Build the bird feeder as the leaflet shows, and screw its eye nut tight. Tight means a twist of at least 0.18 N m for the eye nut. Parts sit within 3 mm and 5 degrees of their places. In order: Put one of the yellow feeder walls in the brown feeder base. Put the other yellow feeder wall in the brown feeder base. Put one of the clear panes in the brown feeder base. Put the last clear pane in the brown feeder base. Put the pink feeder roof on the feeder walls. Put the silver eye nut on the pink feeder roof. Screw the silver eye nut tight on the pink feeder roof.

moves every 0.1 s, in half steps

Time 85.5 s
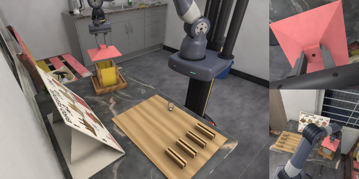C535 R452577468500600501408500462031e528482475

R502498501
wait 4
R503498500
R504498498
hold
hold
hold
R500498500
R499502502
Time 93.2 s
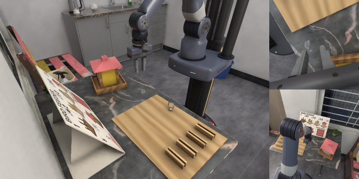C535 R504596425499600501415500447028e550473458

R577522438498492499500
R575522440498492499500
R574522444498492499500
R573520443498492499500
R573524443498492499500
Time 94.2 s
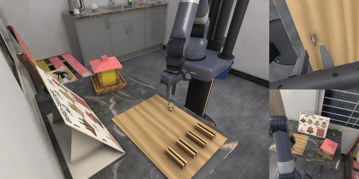C535 R538616399500600501422500437028e557481434

R510536490
R505522497
R503512500500500500500
hold
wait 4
R498500503
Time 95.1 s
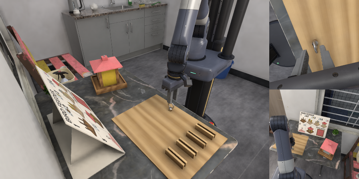C535 R539620398500600501422500437028e556485429

hold
hold
hold
R498518499500500500488
R497536498
R497542500
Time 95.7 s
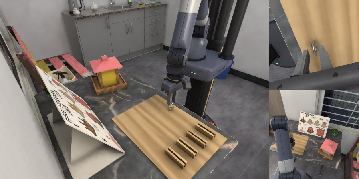C535 R538624397500600501422500437018e554488426

R499536502
R499526502
R499514502
R500504503
hold
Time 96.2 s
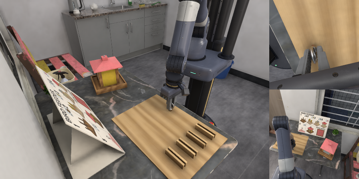C535 R538630398500600501422500437016e551492422

R502498501500500500484
hold
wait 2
R499500502
hold
hold
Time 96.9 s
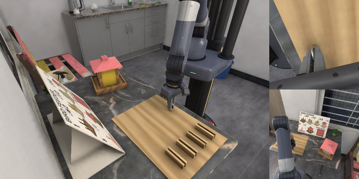C535 R538630397500600501422500437005e551492422

hold
R500476503
R500450503
R498424506
R494408511
R480404520500496500500
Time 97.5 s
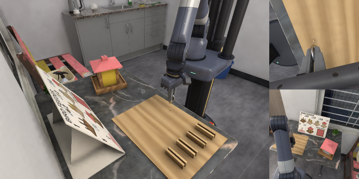C535 R538615398500600501422500437005e557482433

R464410530500490500500
R447426542500486500500
R432440551500484500500
R424454558500482500500
R423464562502482501500
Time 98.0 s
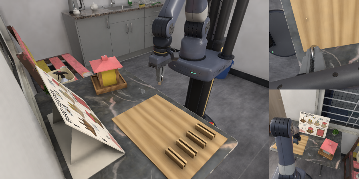C535 R523597410500600500431500428005e558473451

R421470565502482501500
R419472564502482501500
R421472565502482501500
R424472565502482501500
R424470565500482500500
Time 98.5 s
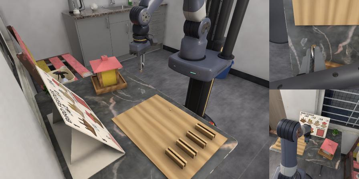C535 R502589427500600500444500417005e553472461

R424470565500482500500
R422470564502482501500
R422470561502482501500
R423470562500482500500
R422470564500482500500
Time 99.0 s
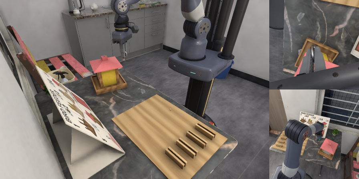C535 R481580444500600500459500409005e546473467

R421474565502484501500
R419476564500484503500
R419480564499488502500
R423488562
R437506555502498501500
